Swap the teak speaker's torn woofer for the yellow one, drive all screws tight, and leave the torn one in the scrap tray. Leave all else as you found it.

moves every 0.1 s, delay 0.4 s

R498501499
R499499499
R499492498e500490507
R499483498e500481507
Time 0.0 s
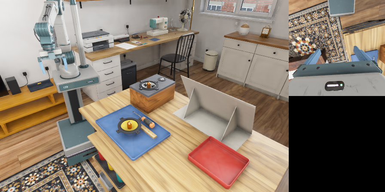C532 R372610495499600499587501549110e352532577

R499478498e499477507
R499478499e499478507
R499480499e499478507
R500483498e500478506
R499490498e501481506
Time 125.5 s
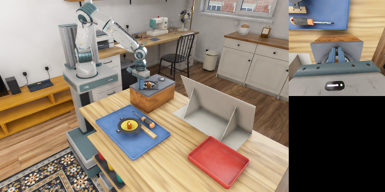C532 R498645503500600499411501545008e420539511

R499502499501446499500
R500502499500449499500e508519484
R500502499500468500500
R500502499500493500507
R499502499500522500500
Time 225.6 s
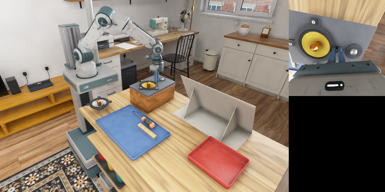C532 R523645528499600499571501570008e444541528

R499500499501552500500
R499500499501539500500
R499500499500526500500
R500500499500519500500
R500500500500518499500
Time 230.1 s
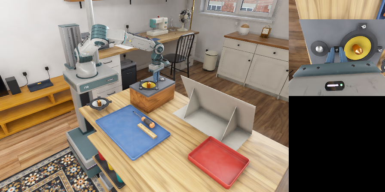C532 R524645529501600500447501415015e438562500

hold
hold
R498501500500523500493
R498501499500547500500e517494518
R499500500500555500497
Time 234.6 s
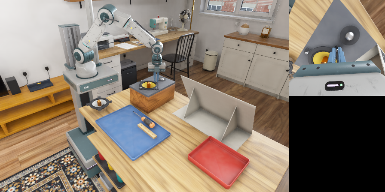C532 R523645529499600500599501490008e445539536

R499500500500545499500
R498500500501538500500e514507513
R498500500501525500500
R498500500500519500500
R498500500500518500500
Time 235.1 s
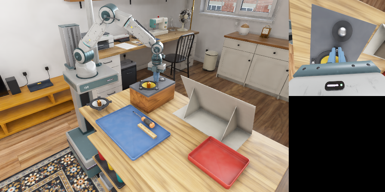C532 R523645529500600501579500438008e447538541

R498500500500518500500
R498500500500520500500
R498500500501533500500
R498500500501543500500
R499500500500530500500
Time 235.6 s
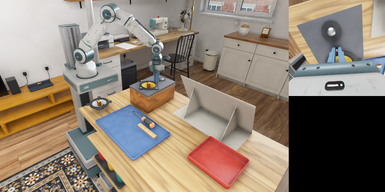C532 R524645529500600501547500412008e447538544

R499500500500507500507
R499500500500479500500
R498500499500456500500e507508490
R498501498500446500500
R498501498501445500500
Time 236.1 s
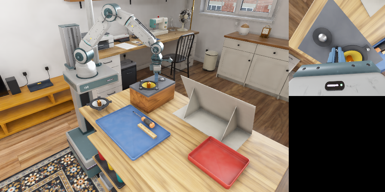C532 R524645529501600501500501400015e449538548

R499501499500445501500
R499501499500445500500
R499501499500445500500
R498501499500445500500e508512487
R499501499501446500500
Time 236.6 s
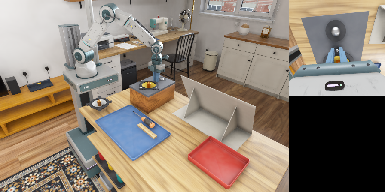C532 R523645529499600500587501451015e446538540

R499501498501446500500
R499501499500445500500
R499501499500445500500
R498501499500445500500
R498501498500445500500e510516486
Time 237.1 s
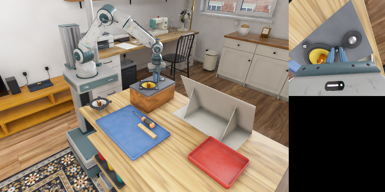C532 R523645529499600500586501550015e444540531

R498501499500446500500
R499501499500446500500
R498501499500445500500
R499501499500445500500
R499501498500445500500e512521488
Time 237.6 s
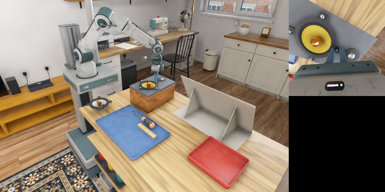C532 R524645528500600499510501599015e442544521

R499501499500445500500
R498501499500446500500
R498501499500446500500
R499501499500445500500e514523490
R499501498500445500500
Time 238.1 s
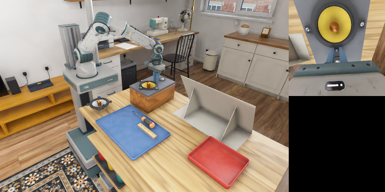C532 R524645528501600499419501559015e440550512

R499501498500445500500
R499500500500445500500
R499500500500446500500e516523495
R499501499500450500500
R498501499501468500500
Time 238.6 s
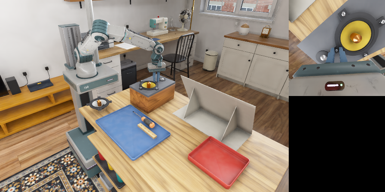C532 R524645529501600500408501460015e438558503

hold
R499501499500499500500
hold
R499501499500504500491
R498500499500523500500
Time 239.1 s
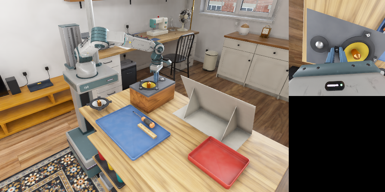C532 R524645529501600501456501410015e438564499

R499500499500544500500
R499500499500553500500e518492520
R499500499500555500500
R499500499500555500497
R499500499500555500500e518493523
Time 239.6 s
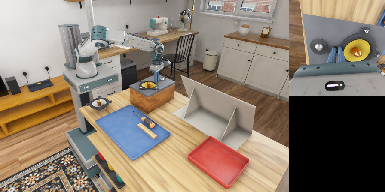C532 R524645529501600500421501438008e438560501

R499500499500555500500
R499500499500555500500
R499500499500554500500e518495523
R499500499500554500500
R499500499500555500500
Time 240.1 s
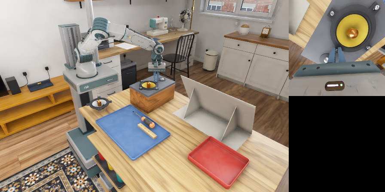C532 R525645528501600500404501527008e439553509

R499500499500553500500
R499500499500539500500e517501517
R499500499500525500500
R498500499500519500500
R499500499500518500500
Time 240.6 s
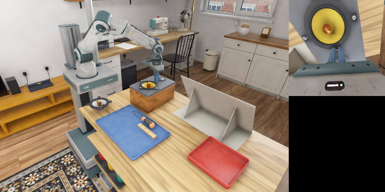C532 R524645528500600499481501598008e441546518

R499500500500518500500
R499500500500520500500
R499500500500533500500
R498500500500547500500e516502518
R498500500500553500500
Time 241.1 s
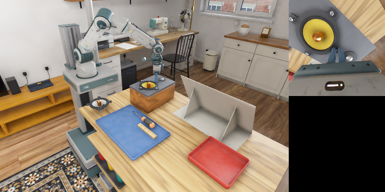C532 R524645528499600499515501599008e442544522

R498500499501555499500
R498500499500555499500
R498500499500552500500
R499500500500539500500
R499500500500526500500
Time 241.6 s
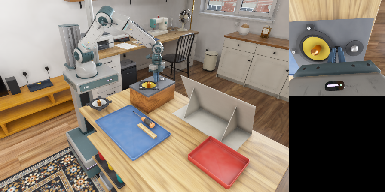C532 R523645528499600500584501554008e443541529

R499501499501519500500
R498501500500493500500
hold
hold
R498501499500500500500
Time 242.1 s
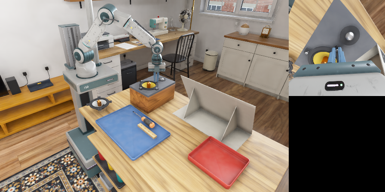C532 R523645529499600500599501490008e445539536

hold
R498501499500500500507
hold
hold
hold
R499499498500496500500
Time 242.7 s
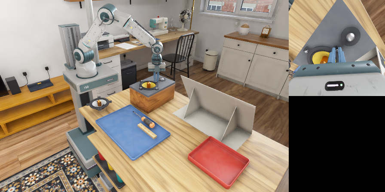C532 R523645529499600499600501502015e445539535

R499496497500486500500
R498494496501475500500
R498493495501463500500
R499494493500455500500
R499496491500452500500
R499498488500452500500e508515483
